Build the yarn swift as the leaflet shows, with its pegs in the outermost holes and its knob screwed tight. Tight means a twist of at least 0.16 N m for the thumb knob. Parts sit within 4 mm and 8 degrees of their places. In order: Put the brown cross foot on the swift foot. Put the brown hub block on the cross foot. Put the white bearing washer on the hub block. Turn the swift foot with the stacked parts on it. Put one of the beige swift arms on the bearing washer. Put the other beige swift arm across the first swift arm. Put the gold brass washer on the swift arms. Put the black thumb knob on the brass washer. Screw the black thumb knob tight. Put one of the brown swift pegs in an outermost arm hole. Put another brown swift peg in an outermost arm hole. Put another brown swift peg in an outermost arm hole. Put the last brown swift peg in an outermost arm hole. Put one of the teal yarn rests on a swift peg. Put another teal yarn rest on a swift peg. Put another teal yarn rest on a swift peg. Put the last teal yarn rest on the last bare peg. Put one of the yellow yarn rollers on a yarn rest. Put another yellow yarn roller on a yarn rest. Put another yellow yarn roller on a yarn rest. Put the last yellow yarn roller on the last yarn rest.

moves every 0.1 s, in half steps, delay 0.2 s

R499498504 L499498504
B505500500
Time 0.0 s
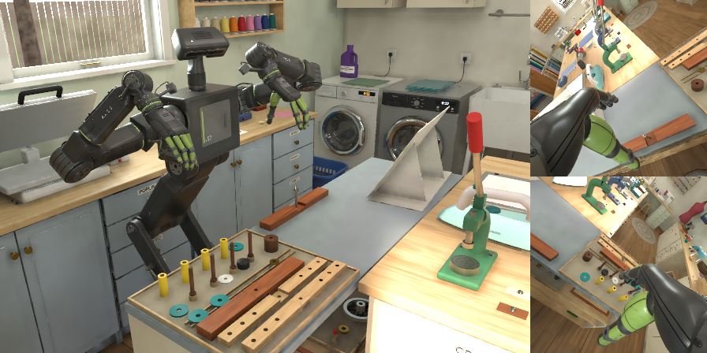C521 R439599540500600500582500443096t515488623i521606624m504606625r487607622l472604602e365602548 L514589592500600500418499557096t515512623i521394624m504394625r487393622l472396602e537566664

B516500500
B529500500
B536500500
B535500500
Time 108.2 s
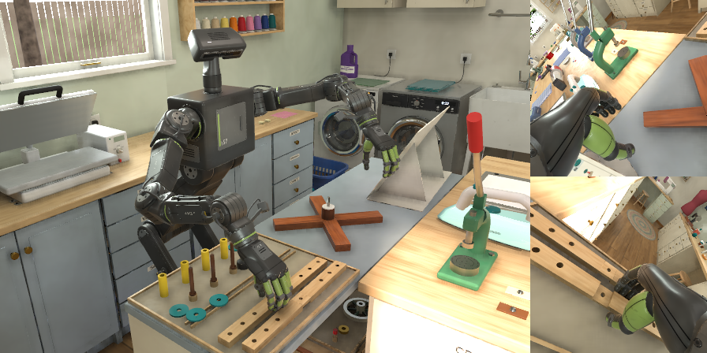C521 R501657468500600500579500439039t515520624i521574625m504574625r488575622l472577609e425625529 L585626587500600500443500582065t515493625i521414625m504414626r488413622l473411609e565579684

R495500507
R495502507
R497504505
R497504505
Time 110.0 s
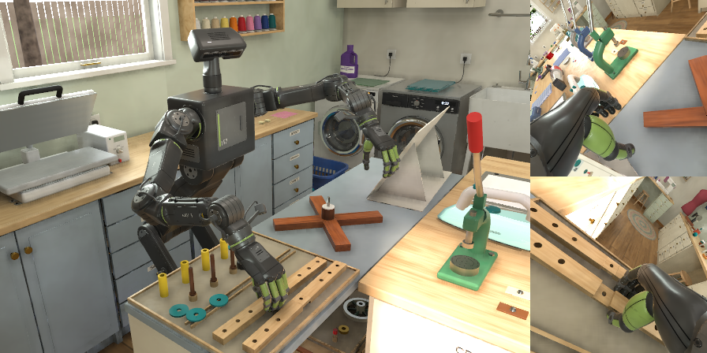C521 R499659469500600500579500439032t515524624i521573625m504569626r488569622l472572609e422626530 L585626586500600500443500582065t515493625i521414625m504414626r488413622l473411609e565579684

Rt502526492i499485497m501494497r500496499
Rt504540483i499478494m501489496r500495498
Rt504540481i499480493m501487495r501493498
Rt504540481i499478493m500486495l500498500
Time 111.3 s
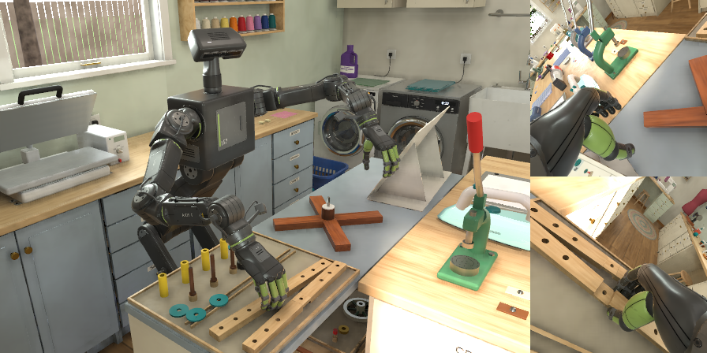C521 R499659469500600501579500439025t517528624i521569625m503567625r488566622l472565610e422626530 L585626587500600500443500582065t515493625i521414625m504414626r488413622l473411609e565579684

R501448506t501540481
R502440512
R506440523500498500500
R508446539500496500500
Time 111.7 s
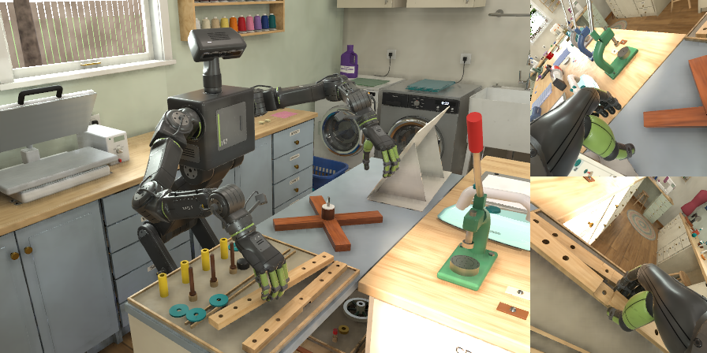C521 R500651470500600500579500439025t517528624i521569625m503567625r488566622l472565610e423624529 L585626586500600500443500582065t515493625i521414625m504414626r488413622l473411609e565579684

R512458553500496500500
R516472562500494500500
R518480564500494500500
R518482564500494500500
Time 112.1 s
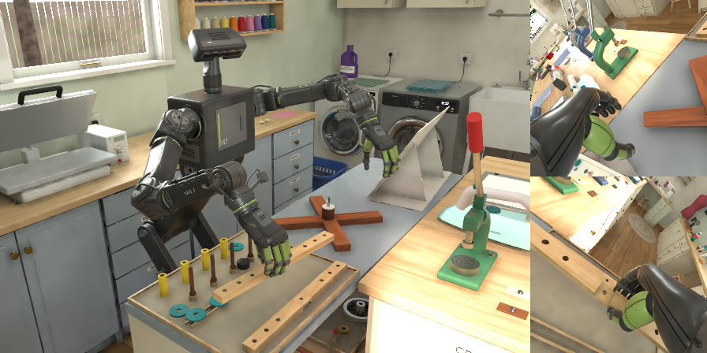C521 R502640477500600500580500441025t517528624i521569625m503567625r488566622l472565610e423621528 L585626587500600500443500582065t515493625i521414625m504414626r488413622l473411609e565579684

R518482564502494500500
R518484564502494500500
R518482564500492500500t500539481
R518482566500494500500
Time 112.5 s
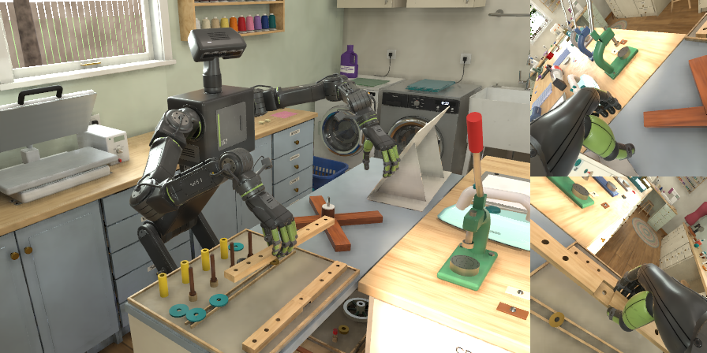C521 R506637491500600500583500444025t517528624i521569625m503567625r488566622l472565610e422622528 L585626587500600500443500582065t515493625i521414625m504414626r488413622l473411609e565579684

R518484566502496500500
R518488566502496500500
R522490565500496500500
R526492565500496500500
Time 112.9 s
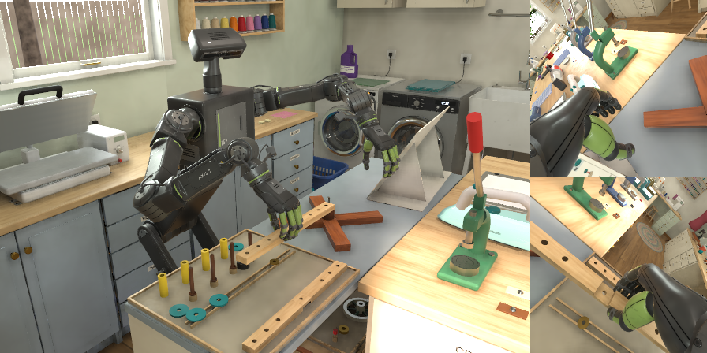C521 R509634503500600500585500448025t516528624i521569625m503567625r488566622l472565610e424623529 L585626587500600500443500582065t515493625i521414625m504414626r488413622l473411609e565579684

R528494563
R528496563500498500500
R528498565
R530500564
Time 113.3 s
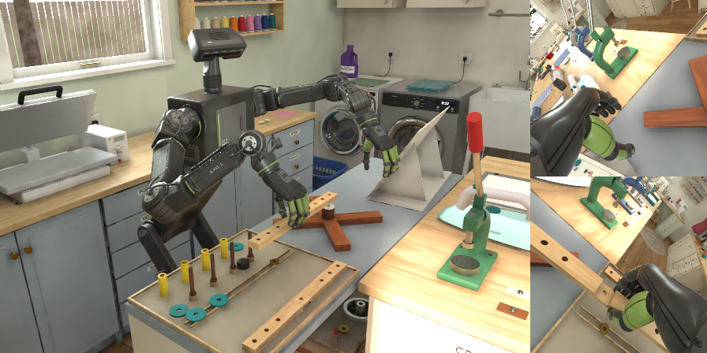C521 R515633518500600500587500450025t516528624i521569625m503567625r488566622l472565610e430625530 L585626587500600500443500582065t515493625i521414625m504414626r488413622l473411609e565579684

R532500562
R529502560
R527500561t499539481m502486494
R528500563
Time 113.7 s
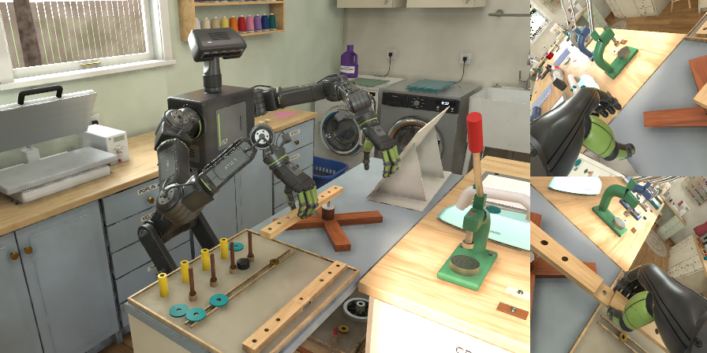C521 R522633532500600500587500451025t516528624i521569625m503567625r488566622l472565610e439627532 L585626587500600500443500582065t515493625i521414625m504414626r488413622l473411609e565579684

R529502560
R533502560
R533502560
R533502560
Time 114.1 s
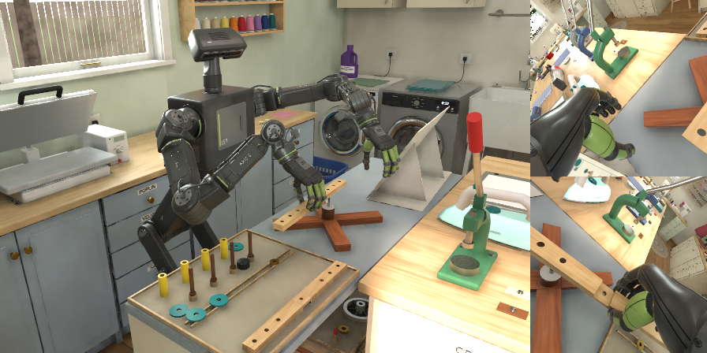C521 R529634545500600500587500451025t515528624i521569625m504568625r488567622l472565610e449629535 L585626587500600500443500582065t515493625i521414625m504414626r488413622l473411609e565579684

R533502556
R530500550e541496520
R524500541
R517498534
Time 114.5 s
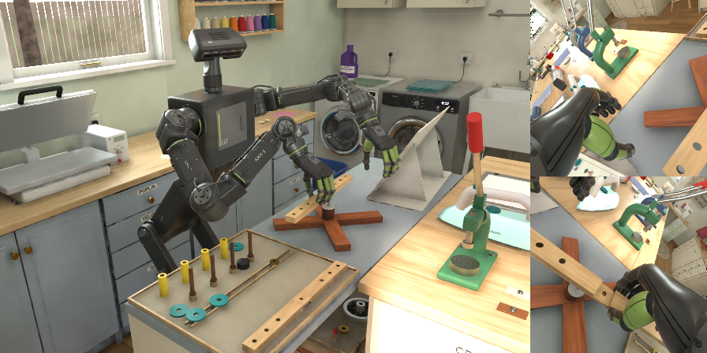C521 R537635558500600500587500451025t515528624i521568625m505568625r488567622l472565610e460630541 L585626587500600500443500582065t515493625i521414625m504414626r488413622l473411609e565579684

R512498523
R506500511
Rt502539482
hold
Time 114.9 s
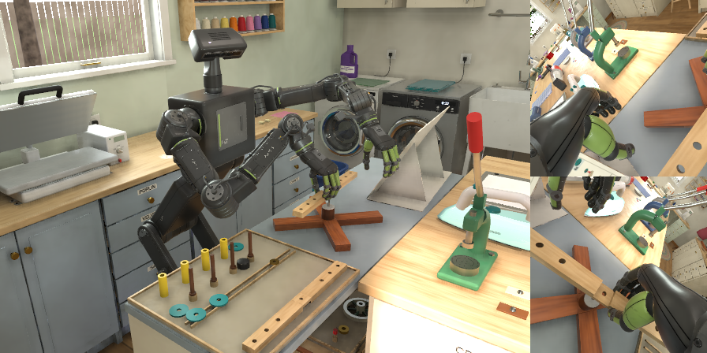C521 R542636565500600500587500451025t515528624i521568625m505568625r488567622l472565610e466629544 L585626587500600500443500582065t515493625i521414625m504414626r488413622l473411609e565579684

hold
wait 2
R496498499
hold
hold
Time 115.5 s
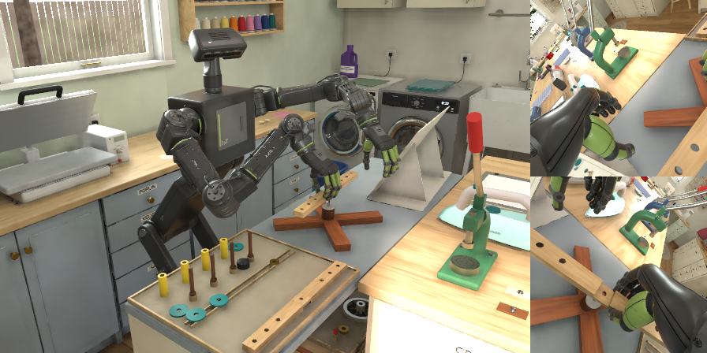C521 R542636566500600500587500451025t515528624i521568625m505568625r488567622l472565610e466630544 L585626587500600500443500582065t515493625i521414625m504414626r488413622l473411609e565579684

hold
hold
R498500500502504498500
R498502500502506498500
R498502502500506498500
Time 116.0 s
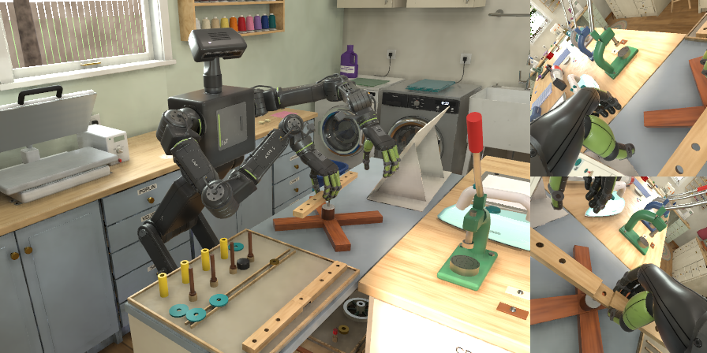C521 R542636565500600500587500451025t515528624i521568625m505568625r488567622l472565610e466630544 L585626587500600500443500582065t515493625i521414625m504414626r488413622l473411609e565579684

R498502502500506498500
R498502500502506498500
R498502500
hold
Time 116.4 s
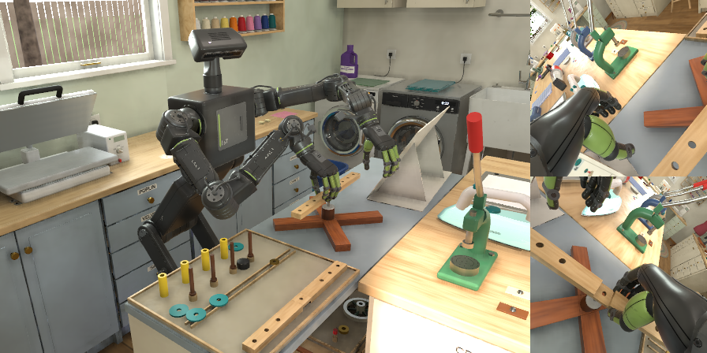C521 R542637565501600501585499447025t515528624i521568625m505568625r488567622l472565610e466631544 L585626587500600500443500582065t515493625i521414625m504414626r488413622l473411609e565579684

R496500501t503539482
R498502500
R498502500
R498502500
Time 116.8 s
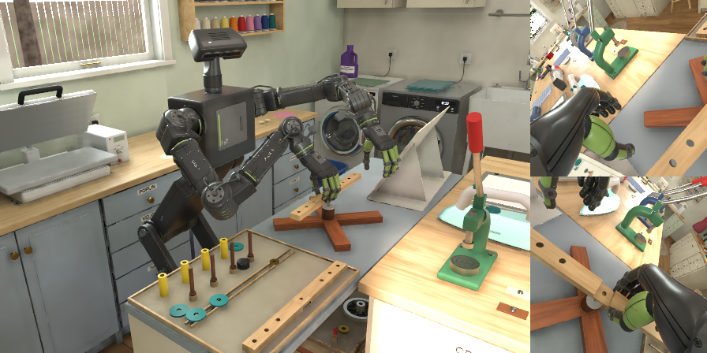C521 R542638565502600501584499445025t515528624i521568625m505568625r488567622l472565610e465631545 L585626587500600500443500582065t515493625i521414625m504414626r488413622l473411609e565579684

R498502500
R498502500
R498502500
R498500500
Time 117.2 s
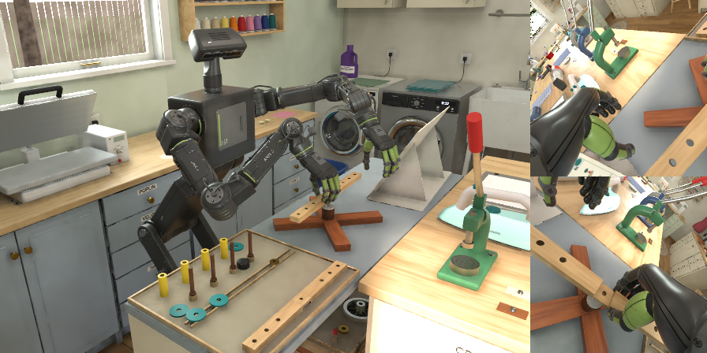C521 R542639565502600501584499445025t515528624i521568625m505568625r488567622l472565610e465632545 L585626587500600500443500582065t515493625i521414625m504414626r488413622l473411609e565579684

R498500500
R498500500
R500502500
R500506500
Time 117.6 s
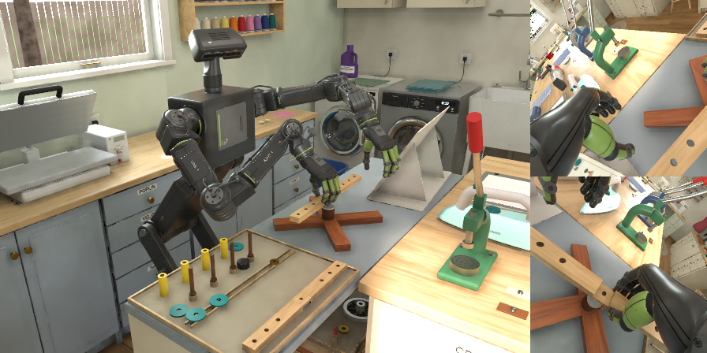C521 R542640565502600501584499446025t515527624i521568625m505567625r488567622l472565610e465632545 L585626587500600500443500582065t515493625i521414625m504414626r488413622l473411609e565579684

R498508500
R498508500
R498508502
R498508502
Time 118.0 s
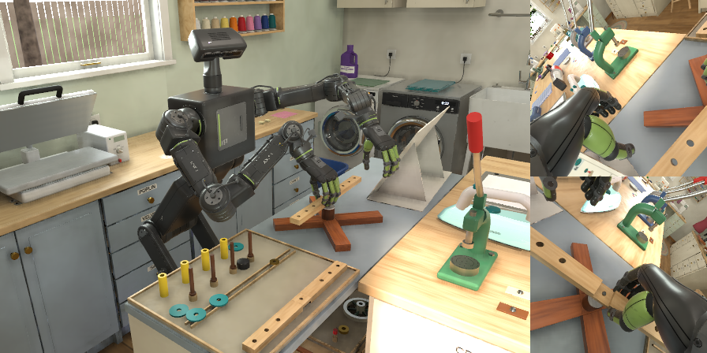C521 R542641565502600501584499446025t515527624i521568625m505567625r488567622l472565610e464633545 L585626587500600500443500582065t515493625i521414625m504414626r488413622l473411609e565579684

R498508500
R498506500
R498498500
hold
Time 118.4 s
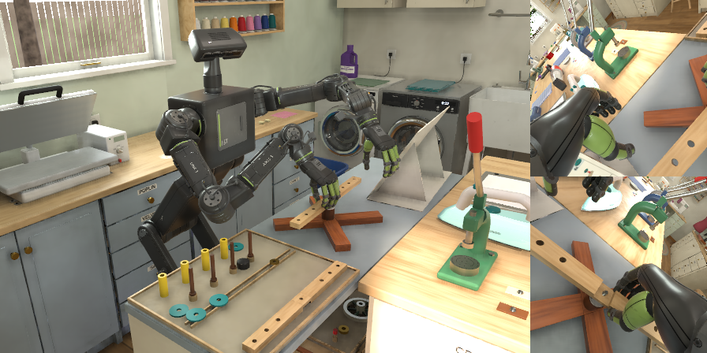C521 R542643565502600501584499446025t515527624i521568625m505567625r488567622l472565610e463634545 L585626587500600500443500582065t515493625i521414625m504414626r488413622l473411609e565579684

hold
hold
hold
hold
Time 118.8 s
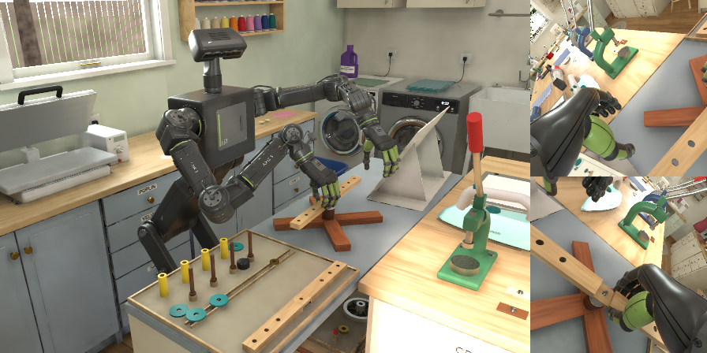C521 R542643565502600501584499446025t515527624i521568625m505567625r488567622l472565610e463634545 L585626587500600500443500582065t515493625i521414625m504414626r488413622l473411609e565579684

hold
R498498502498500500500
R498498502496502503500
R500498502495502505500
R500498502494500503500t504540482i499479493m500486495r500492497
R498500502496500503500
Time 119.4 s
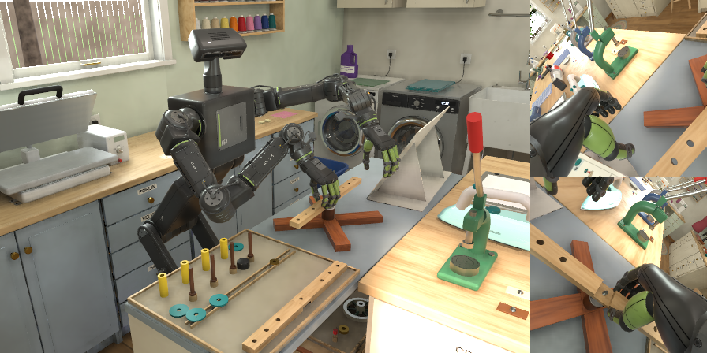C521 R542643565501600500583499445025t515527624i521568625m505567625r488567622l472565610e464634545 L585626587500600500443500582065t515493625i521414625m504414626r488413622l473411609e565579684

R498504500
R500508500
R500510500
R498496500
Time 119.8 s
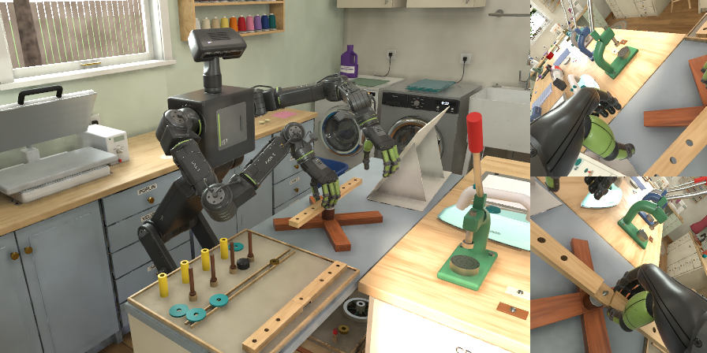C521 R542643565499600498583499445025t516527624i521568625m504567625r487566622l472565610e465633546 L585626587500600500443500582065t515493625i521414625m504414626r488413622l473411609e565579684

hold
R500498502
Rt503540481m500487495r501494498
hold
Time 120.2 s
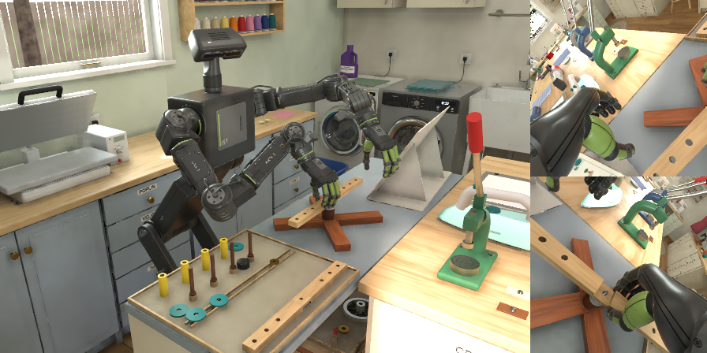C521 R542643565499600498584500445025t516527624i521568625m504567626r487566621l472565610e465633546 L585626587500600500443500582065t515493625i521414625m504414626r488413622l473411609e565580684

hold
R500498500498500500500
R500496500
R500496500496498503500
R498496500497498505500
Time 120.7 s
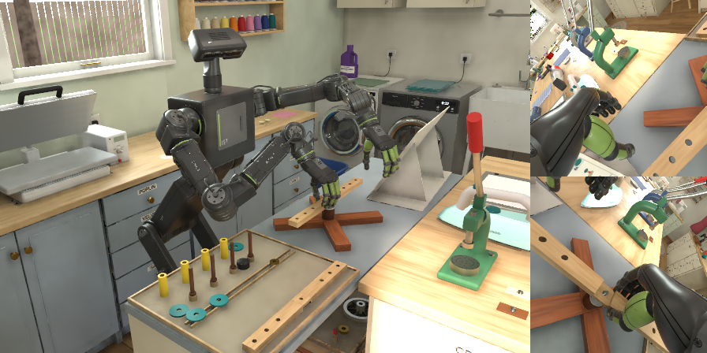C521 R542643565498600497584500445025t516527624i521568625m504567626r488566621l472565610e465633546 L585626587500600500443500582065t515493625i521414625m504414626r488413622l473411609e565580684

hold
R498500500
R498504500
R498506498t501540481i499478492r500495499
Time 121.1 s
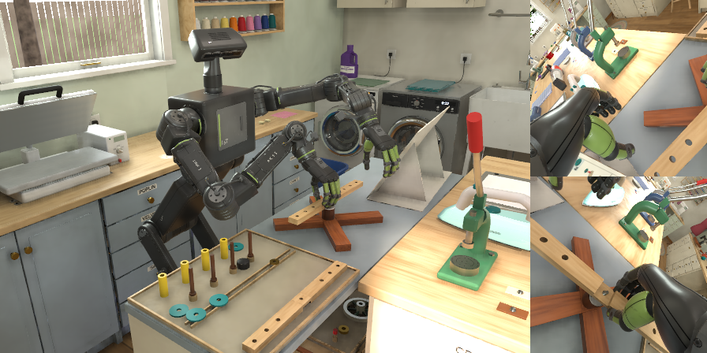C521 R542642565496600495584501446025t516527624i521568625m504567626r488566621l472565610e466632546 L585626587500600500443500582065t515493625i521414625m504414626r488413622l473411609e565579684

R498506498
R498498500
hold
hold
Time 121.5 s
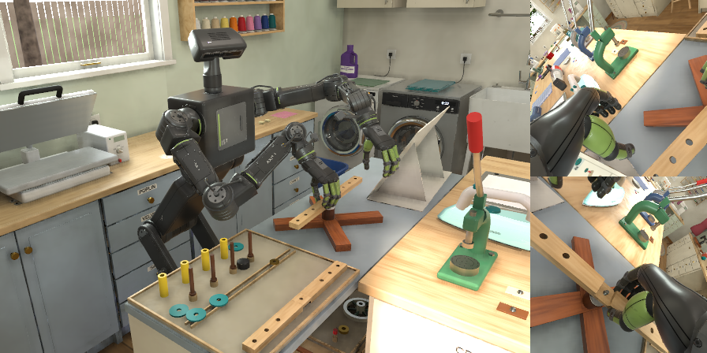C521 R542643565497600496584500446025t516527624i521568625m504567626r487566622l472565610e466632546 L585626587500600500443500582065t515493625i521414625m504414626r488413622l473411609e565579684

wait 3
R498498498
hold
R496498499
hold
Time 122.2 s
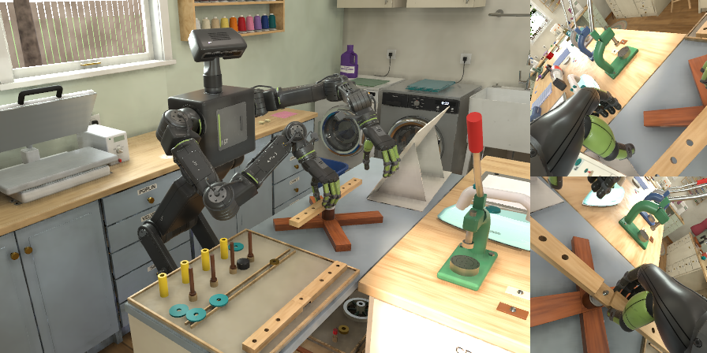C521 R542643565496600496584501446025t515527624i521568625m503567626r487566622l472565610e466632546 L585626587500600500443500582065t515493625i521414625m504414626r488413622l473411609e565579684

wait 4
R498500500
hold
hold
R496498503
hold
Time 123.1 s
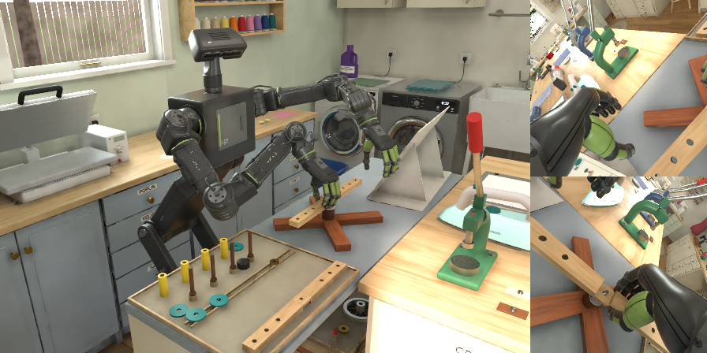C521 R542643565496600495584500446025t515527624i521568625m503567626r487566622l472565610e466632546 L585626587500600500443500582065t515493625i521414625m504414626r488413622l473411609e565579684

hold
R498498500
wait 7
R498500500
hold
hold
hold
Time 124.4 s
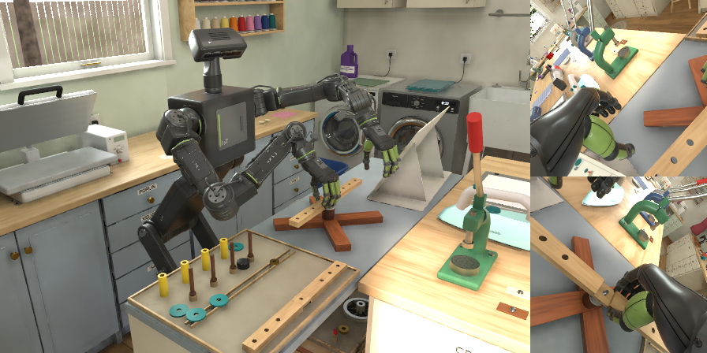C521 R542643565496600495584501446025t516527624i521568625m503567626r487566622l472565610e466632546 L585626587500600500443500582065t515493625i521414625m504414626r488413622l473411609e565579684

hold
R498496500500500502500t501540482m501486494r501494498
R498494500501498504500
R498496500
R498500500
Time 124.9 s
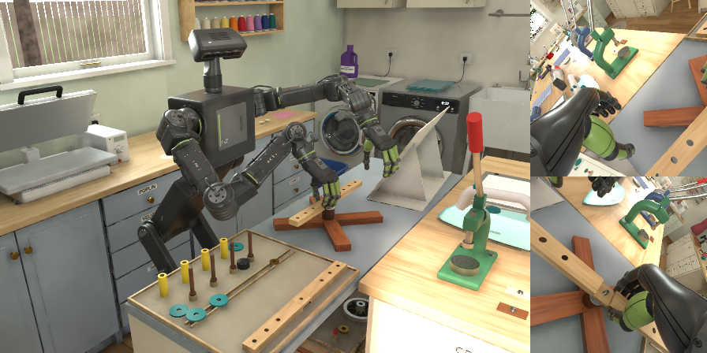C521 R542643565496600495584501446025t516527624i521568625m503567626r487566621l472565610e466632546 L585626587500600500443500582065t515493625i521414625m504414626r488413622l473411609e565579684

R498502500
R498504500
R498504500
R496504501
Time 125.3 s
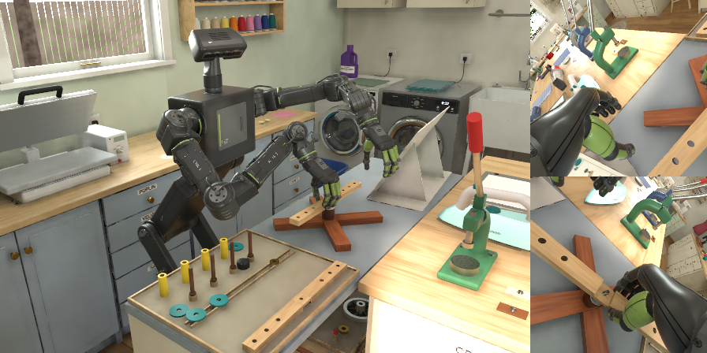C521 R542643565494600496585502447025t515527624i521568625m504567625r488566621l472565610e467632546 L585626587500600500443500582065t515493625i521414625m504414626r488413622l473411609e565579684

R496504501
R498502500
R498502500
R498502500
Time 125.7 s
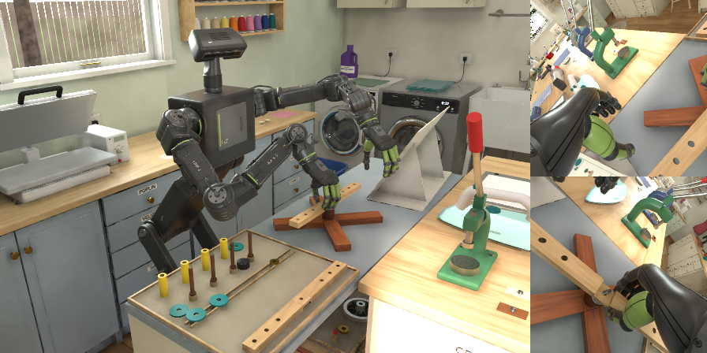C521 R542645565494600496585502447025t515527624i521568625m504567625r488566621l472565610e466633546 L585626587500600500443500582065t515493625i521414625m504414626r488413622l473411609e565579684

R496504501
R496504501
R498502500
R498502500
